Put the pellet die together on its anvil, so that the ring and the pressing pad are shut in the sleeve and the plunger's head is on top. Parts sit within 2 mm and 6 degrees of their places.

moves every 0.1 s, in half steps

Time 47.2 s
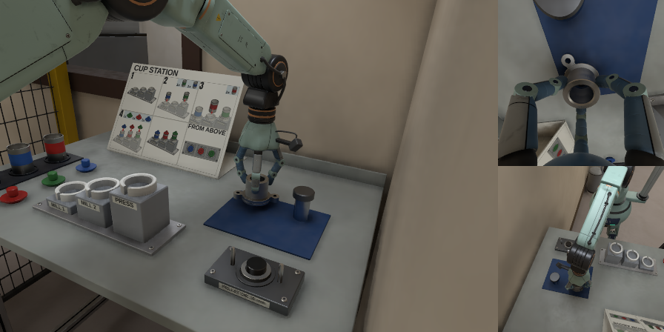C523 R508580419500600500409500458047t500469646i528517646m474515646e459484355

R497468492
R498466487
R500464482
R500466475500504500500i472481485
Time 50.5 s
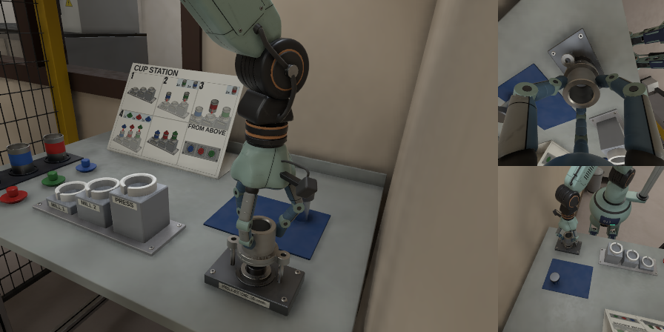C523 R507570356500600500400500490047t500469646i529517646m475515646e450451322

R500498500500502500500
R500502500500504500500
R500504500
R500502500
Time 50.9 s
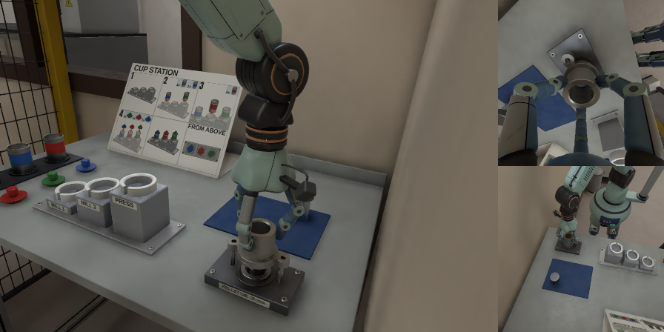C523 R507572356500600500400500492047t500469646i529517646m475515646e450452322

R498502499
R498504499
R499506502
R500506500
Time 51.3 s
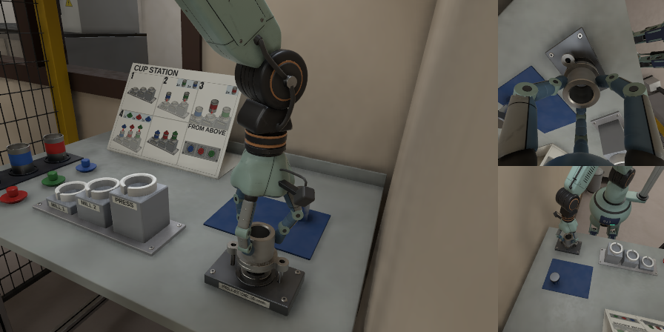C523 R507574356500600500400500492047t500469646i528517646m474515646e451453323

R500506500
R500506500
hold
hold
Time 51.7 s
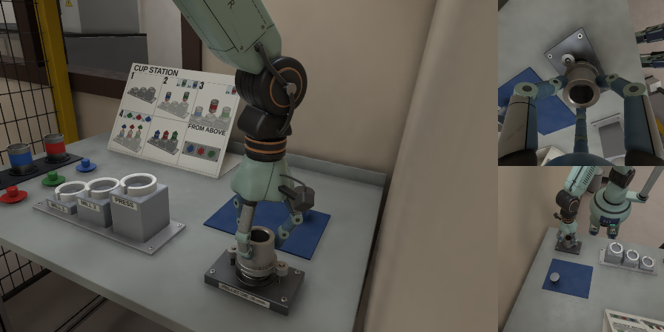C523 R507576356500600500400500492047t500469646i528517646m474515646e452453324

Ri472480484m528482484
hold
R500496500
R500500500
R499504497
R500504500
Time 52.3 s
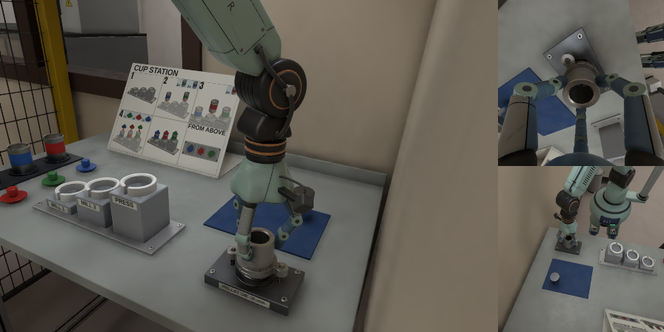C523 R507577356500600500400500492047t500469646i529516646m474515646e453454324

R500504500
R500504500
R500502500
R500502500
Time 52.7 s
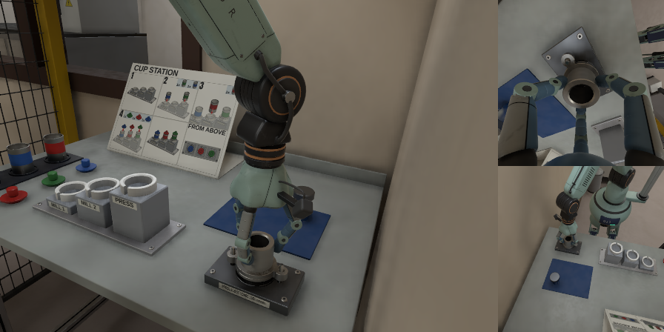C523 R507578356500600500400500492047t500469646i529516646m474515646e453454324

R500502500
R500502500
R500502500
R500502500
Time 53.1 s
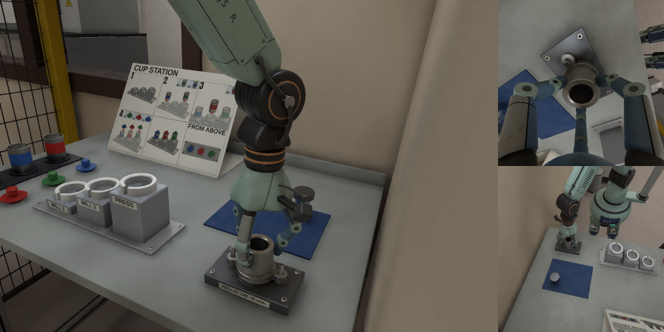C523 R507580356500600500400500492047t500469646i529516646m474515646e454455325

R500500500
R498500499
R500502500
R500502500
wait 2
R500506500t500513496i485489494m515490494
Rt500501500i499500500m501500500
R500504500t500498500i502501500m498501500
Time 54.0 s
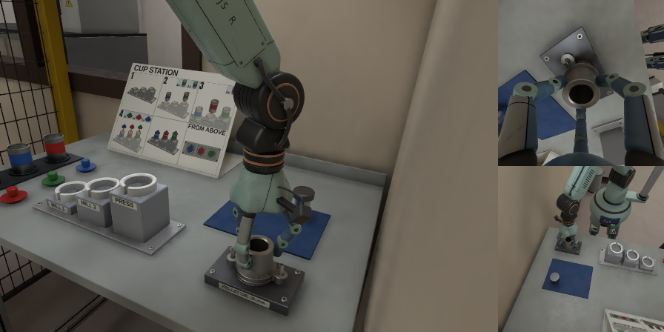C523 R507580356500600500400500492048t500468646i529517646m474515646e454455325

Rt500496500i503502500m497502500
Rt500493500i506503500m492505500
Rt500493500i506503500m491505500
Rt500496500i503502500m494503500
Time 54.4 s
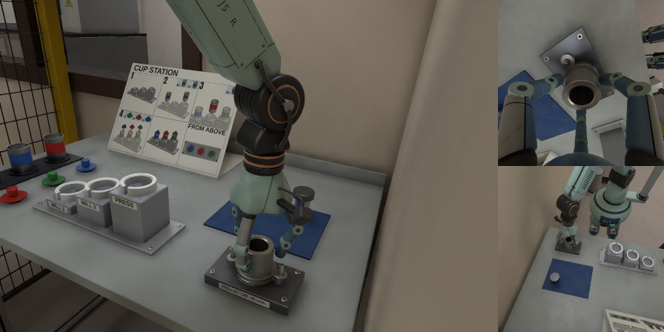C523 R507581356500600500400500492062t500461646i535520646m467519646e455455325

Rm498501500
hold
hold
R500498500
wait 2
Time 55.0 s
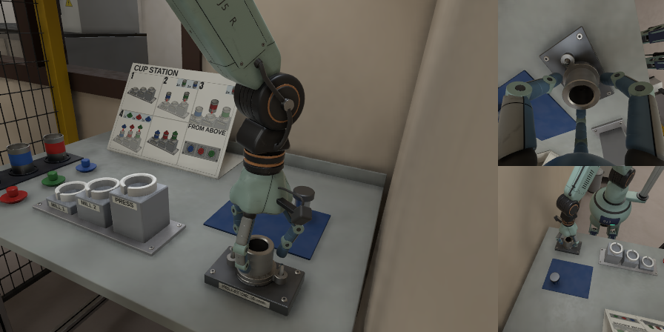C523 R507581356500600500400500492066t500460646i535521646m465521646e454455325

hold
R500490500
R500478500
R500470500
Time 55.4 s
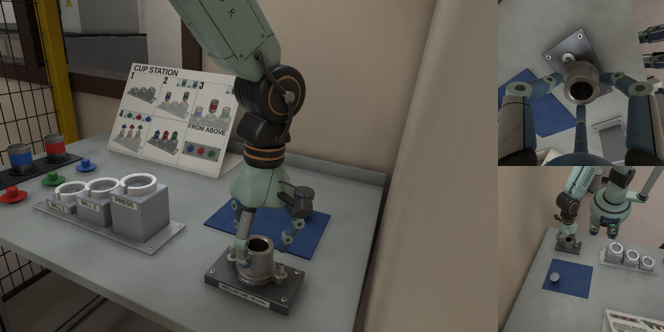C523 R507577356500600500400500492066t500460646i535521646m465521646e453454324

R501466503
R504462509
R510460516
R515466528
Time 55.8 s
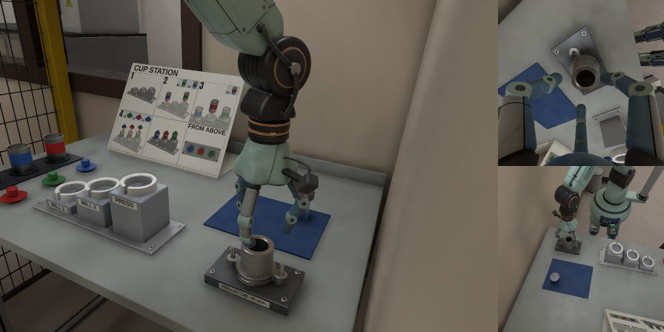C523 R508569358500600500400500492066t500460646i535521646m465521646e450452323

R519474537
R525482547
R527488552
R529494553
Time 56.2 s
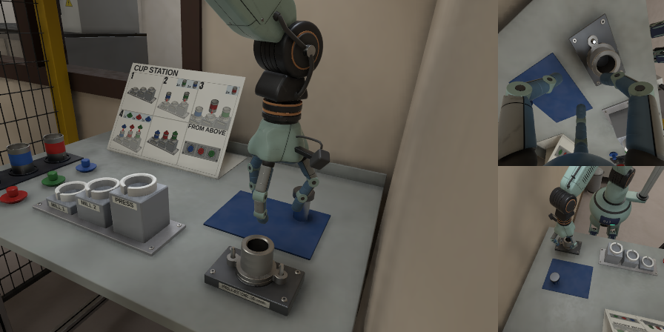C523 R513565369500600499400500492066t500460646i535521646m465521646e453455326

R529498553
R530500556
R531502557
R530504556
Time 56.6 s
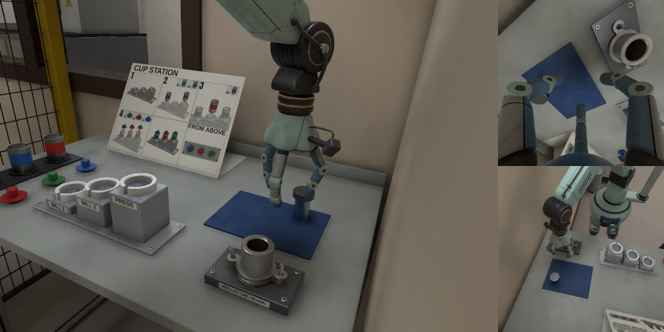C523 R520565381500600499400500492066t500460646i535521646m465521646e458462333

R528504555
R526504554
R529506553
R526508550
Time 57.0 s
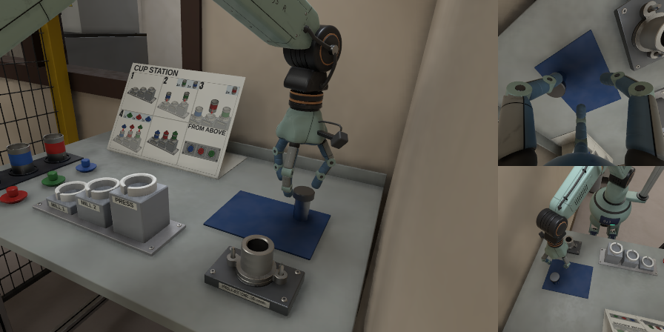C523 R526566393500600499400500492066t500460646i535521646m465521646e464472340

R522510548
R523510543
R522512541
R518516534
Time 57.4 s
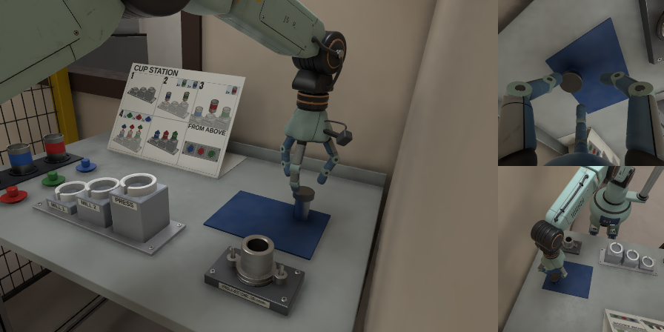C523 R531569402500600499400500492066t500460646i535521646m465521646e468483345

R515518528
R510518521
R507518513
R502512505
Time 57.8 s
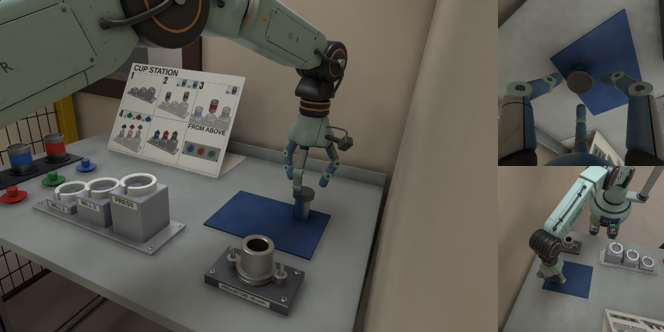C523 R533573406500600500400500492066t500460646i535521646m465521646e471491348

hold
R500500500
hold
R500502500t500504500i496498500m503498500
R500508500t500506499i493496499m508495499
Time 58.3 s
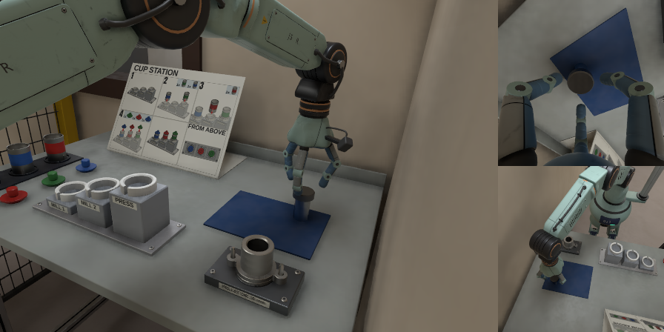C523 R533573406500600500400500492064t500460646i535520646m465520646e471491348

R500514500t500503500i497498500m503498500
R502522501t500508498i491495498m510494497
R502526501t500499501i501500501m498501501
R499524502i502501501
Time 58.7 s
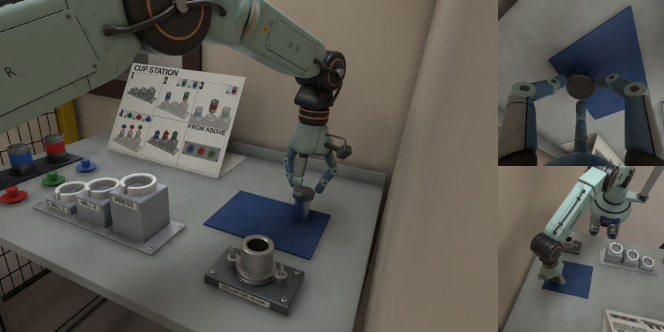C523 R533577406500600500400500492048t500467645i528516645m473516645e472493349

R499518502t500496501
Rm498501500
hold
hold
Rt500505500i496498500m504498500
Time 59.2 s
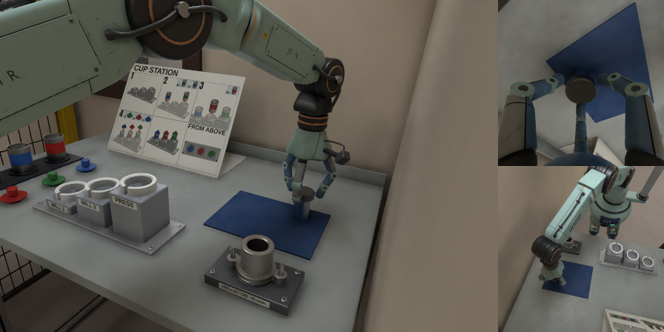C523 R533580407500600500400500492057t500463647i531518646m468518647e472494349

hold
Rt500505500i496498500m504498500
Rt500505500i496498500m504498500
Rt500505500i496497500m504497500
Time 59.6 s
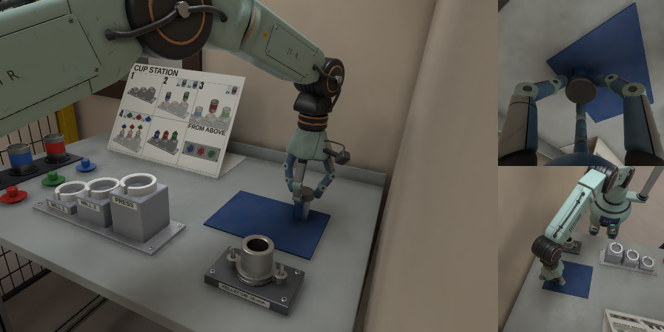C523 R533580407500600500400500492047t500469647i528516647m473516647e472494349

Rt500499500i501500500m504497500
R500502500t500499500i501500500m504497500
Rt500503499i498498499m501500499
Rt500513496i486491495m512493495
Rt500522492i474485488m523487488
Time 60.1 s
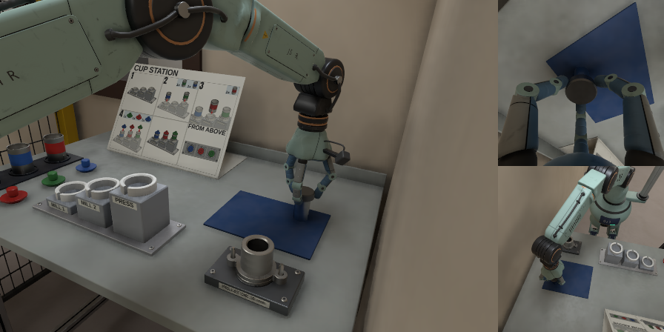C523 R533580407500600500400500492042t500471647i526516646m476513646e472494349

Rt500527488i468482482m530483482
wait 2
R500496500t500525489
R500492500
R500486500
R500482500
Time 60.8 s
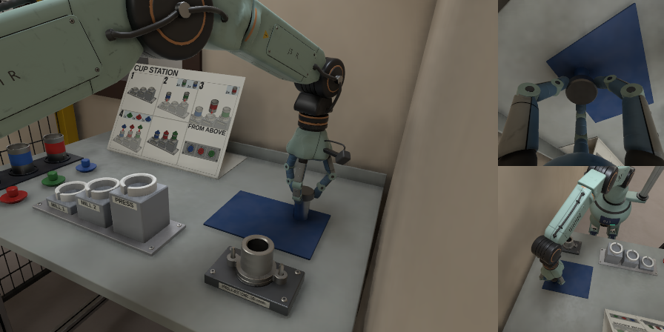C523 R533580407500600500400500492041t500472646i525516646m477513646e472494349

hold
R500490500
hold
hold
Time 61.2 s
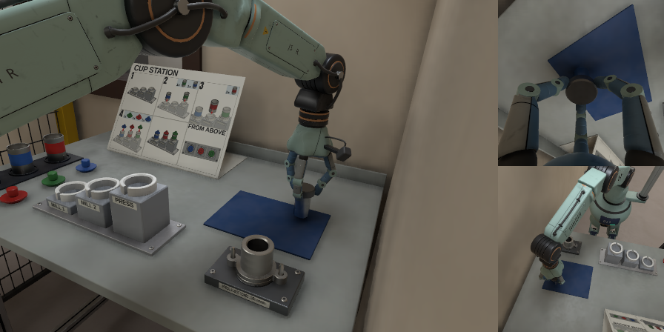C523 R533578407500600500400500492041t500472646i525516646m477513646e472493349

R498486499
R499478497
R499470497
R497468494
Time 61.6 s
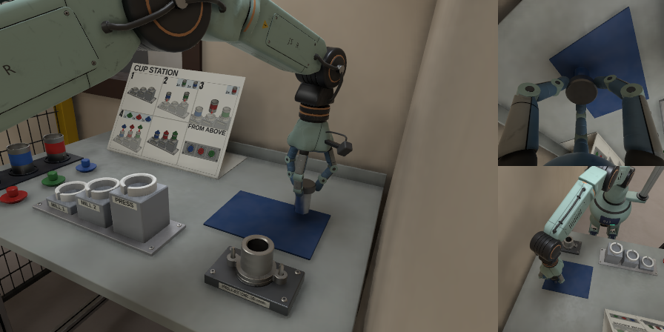C523 R533574406500600500400500492041t500472646i525516646m477513646e471491349

R494466490
R490464484
R487466477
R485464472
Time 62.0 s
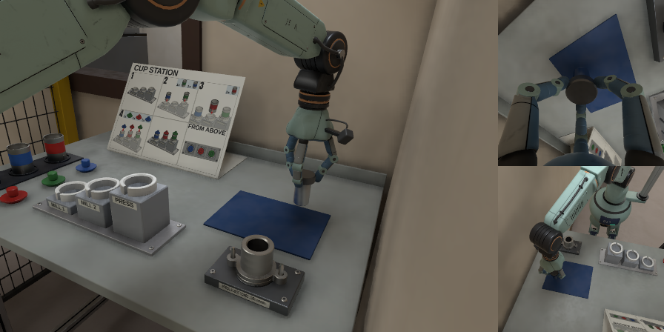C523 R531567403500600500400500492041t500472646i525516646m477513646e469484346

R482468466
R481470463
R478472459
R477474457
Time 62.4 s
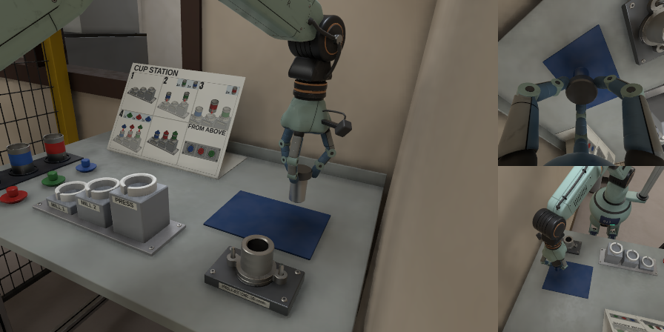C523 R527562395500600500400500492041t500472646i525516646m477513646e464473340

R477476454
R476478451
R474482450
R474484450
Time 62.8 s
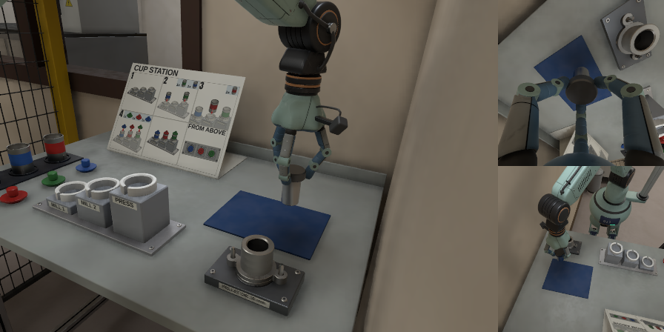C523 R523558386500600500400500492041t500472646i525516646m477513646e459463334

R473484452
R473486452
R475490453
R475490453
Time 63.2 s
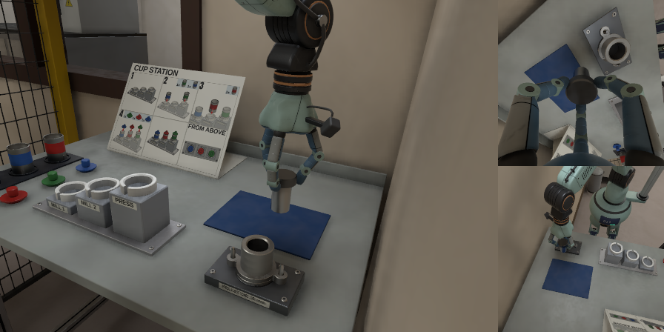C523 R516556374500600500400500492041t500472646i525516646m477513646e453456327

R476492456
R477494457
R479496458i470480482m529484483
R480496460
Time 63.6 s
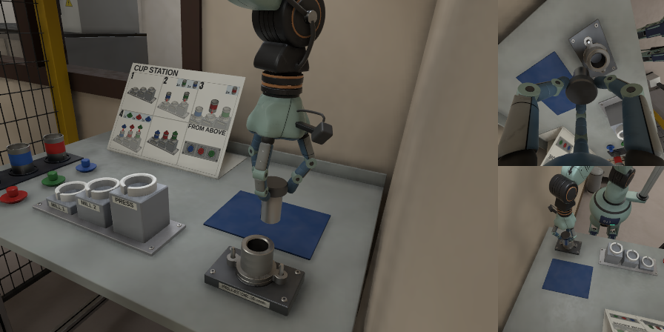C523 R511555364500600500400500492041t500472646i525516646m477513646e448450322

R480500465
R483502468
R487508473
R489512478
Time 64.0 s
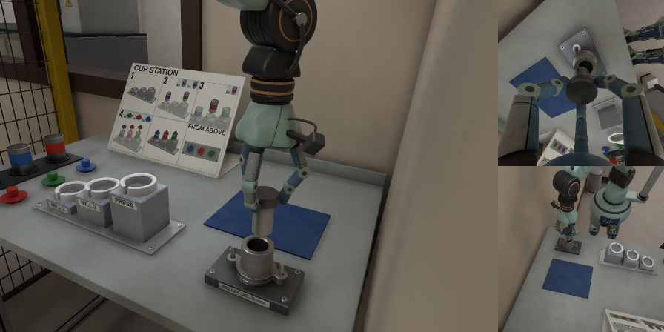C523 R507557357500600500400500492041t500472646i526516646m477514646e445448319

R493516487
R496514495
R498506499
hold
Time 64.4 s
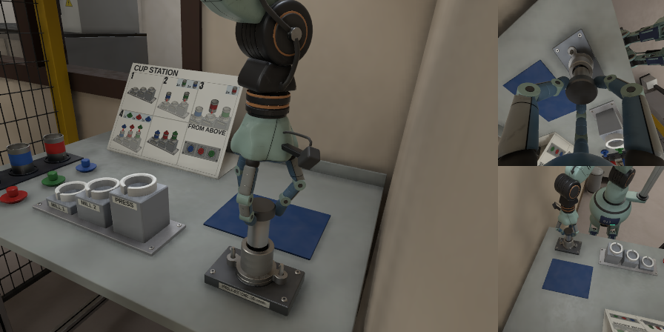C523 R506560356500600500400500492041t500472646i526516646m477514646e445448319

hold
R500500500
R500504500
R500506500
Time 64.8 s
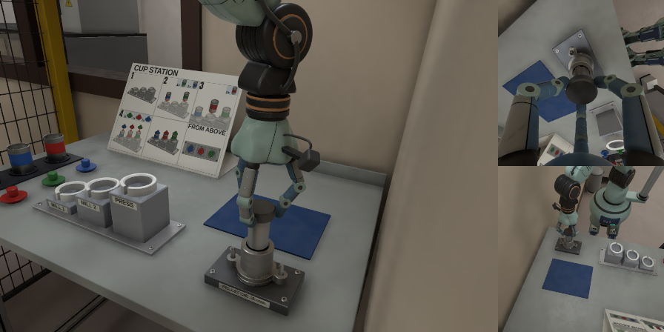C523 R507561356500600500400500492041t500472646i526516646m477514646e446448319

R501504498
R501504498
R500504500
R498506499
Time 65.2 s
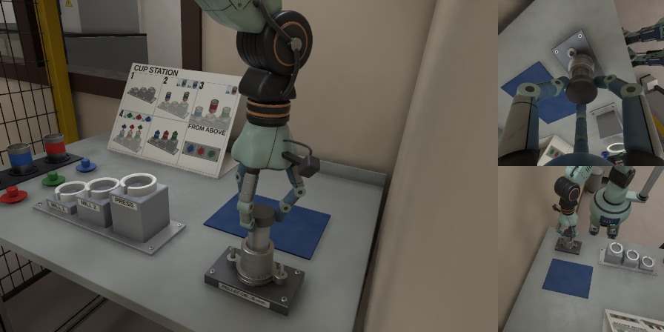C523 R507563356500600500400500492041t500472646i526516646m477514646e447449319

R498506499i469482482
R500502500
hold
hold
hold
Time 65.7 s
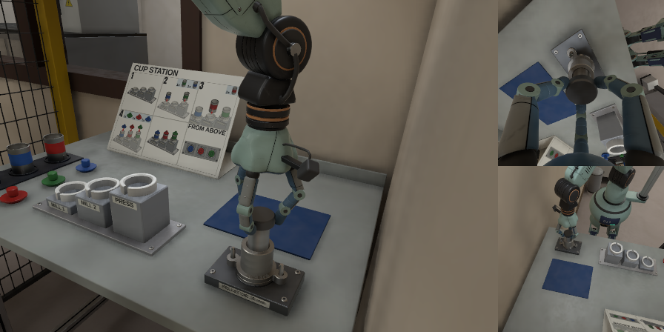C523 R507564356500600500400500492041t500472646i526516646m477514646e447449320

R498500499
R498506499
R500508500
R500508500
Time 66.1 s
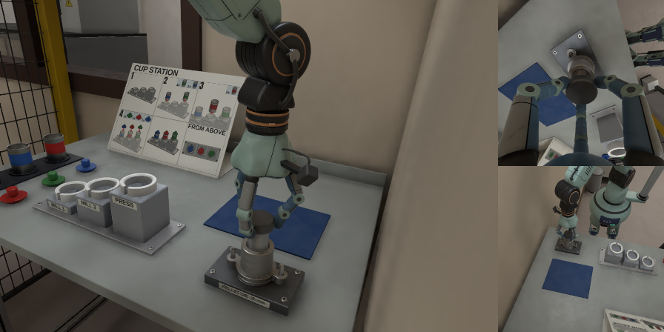C523 R507566355500600500400500492041t500472646i525516646m477514646e448450320

R500510500
R500510500
R500508500
R498508499
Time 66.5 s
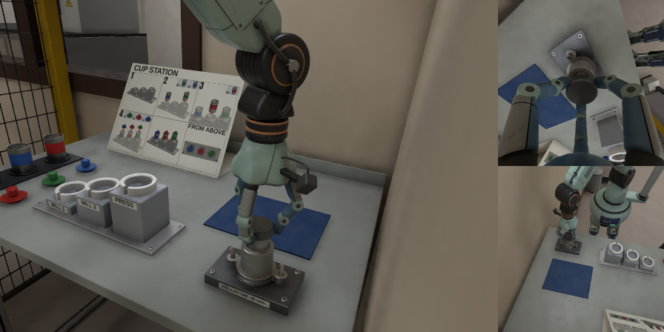C523 R507569355500600500400500492041t500472646i525516646m477514646e449451321

R498506499
R500504500
R500504500
R500504500
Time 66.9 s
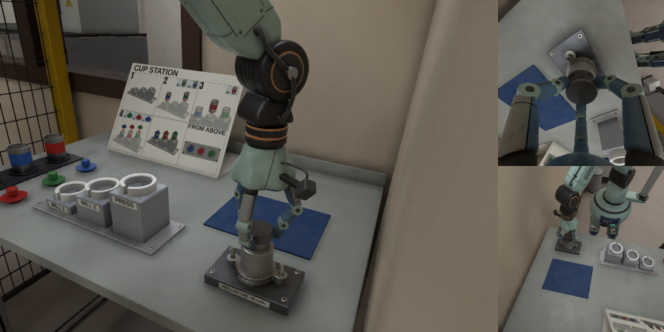C523 R507571356500600500400500492041t500472646i525516646m477514646e450451322

hold
R498502499
hold
R500502500
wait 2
R500504500t500519492i476485488m522488489
Rt500507498i491495497m508496497
R500502500t500499500i501500500m499500500
R500500500t500497500i502501500m498501500
Rt500495500i504502500m496502500
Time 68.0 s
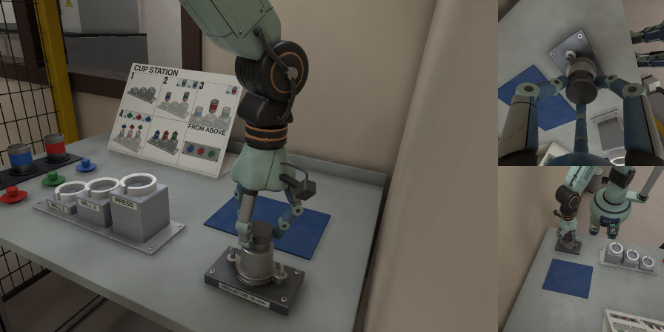C523 R507571356500600500400500492045t500470647i527517647m475515646e450452322

Rt500489500i510505500m489506500
Ri509504500
Rt500494500i505502500m493504500
R500498500t500496500i503501500m495503500
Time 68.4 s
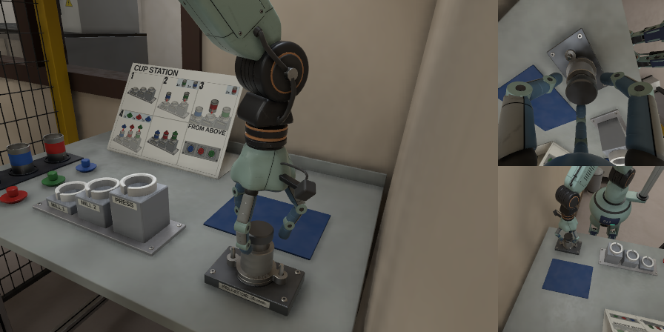C523 R507571356500600500400500492065t500460647i535521647m466520646e450452322

R500488500t500485500i512507500m486508500
R498476499t500482500i516509500m484509500
R499466497
R500458496
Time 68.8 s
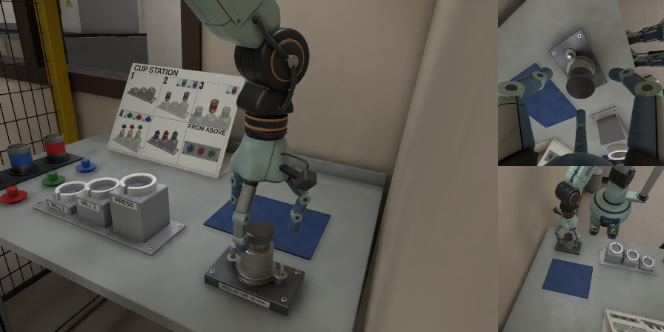C523 R506568355500600500400500492095t500444647i548528647m453528647e448450320

R499452493
R498448486t500499500
R497450476
R495450466
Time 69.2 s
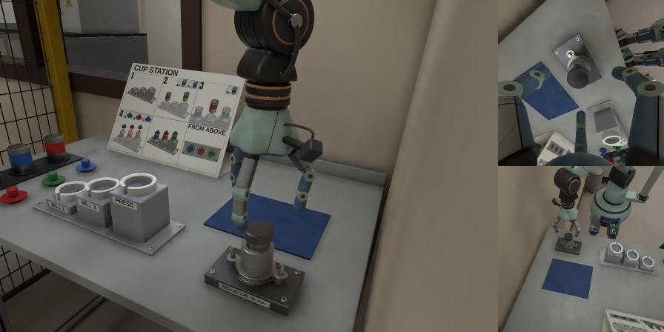C523 R506556352500600500400500492103t500440647i552530647m449529646e442446316

R494456456
R493464449
R492472446
R492480446
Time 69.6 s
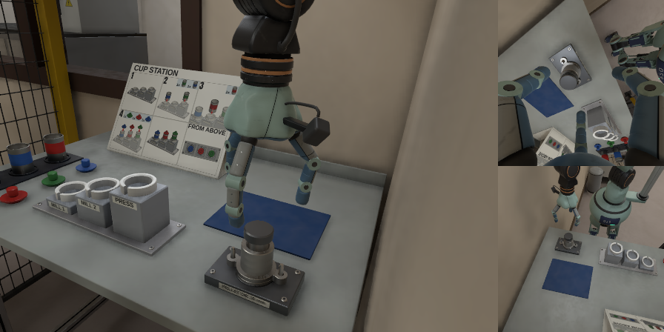C523 R505548343500600500400500492103t500440647i552530647m449529646e436442309

R492486451
R494490459
R496492464
R497494471
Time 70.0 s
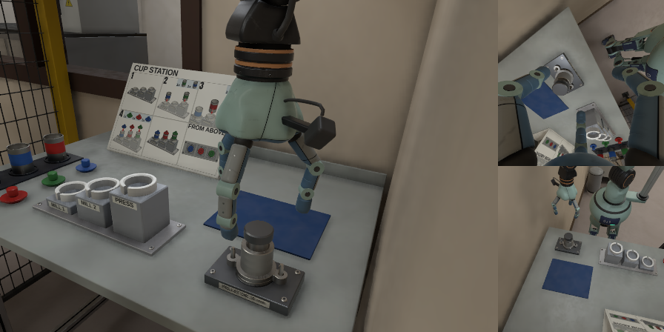C523 R503545332500600500400500492103t500440647i552530647m449529646e431440306

R497496485
hold
hold
hold
